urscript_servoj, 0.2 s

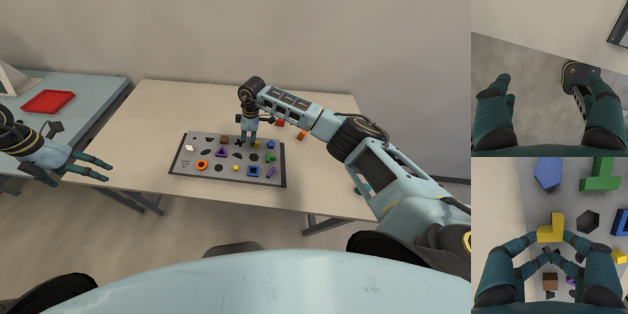R joints 68 23 -73 73 -111 94 62, 542 -117 51, -2 -2 -100, -97 26 1, 32, tips 18 -24 130, 19 25 131, -19 8 126, -19 -8 126. L joints 87 91 -83 118 -88 94 -63, 378 399 164, 0 0 -100, 0 -100 0, 112, tips 19 66 131, 19 -66 131, -19 -66 131, -19 66 131. Torso joints 730. Base. Camera 124 -7 562, 55 -7 -83, -13 -99 0
servoj([1.1945, 0.3984, -1.2747, 1.2770, -1.9447, 1.6322, 1.0813]) # right
rq_move(181) # right
set_thumb([0.018, -0.024, 0.130]) # right
set_index([0.019, 0.025, 0.131]) # right
set_middle([-0.019, 0.008, 0.126]) # right
set_ring([-0.019, -0.008, 0.126]) # right
servoj([1.5209, 1.5941, -1.4449, 2.0660, -1.5350, 1.6373, -1.0974]) # left
rq_move(0) # left
set_thumb([0.019, 0.066, 0.131]) # left
set_index([0.019, -0.066, 0.131]) # left
set_middle([-0.019, -0.066, 0.131]) # left
set_ring([-0.019, 0.066, 0.131]) # left
set_torso([0.730])
set_base([0.000, 0.000, 0.0000])

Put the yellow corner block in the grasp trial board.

servoj([1.1917, 0.3980, -1.2762, 1.2728, -1.9468, 1.6273, 1.0784]) # right
rq_move(215) # right
set_thumb([0.018, -0.013, 0.127]) # right
set_index([0.019, 0.006, 0.126]) # right
set_middle([-0.019, 0.009, 0.126]) # right
set_base([0.000, 0.000, -0.0002])
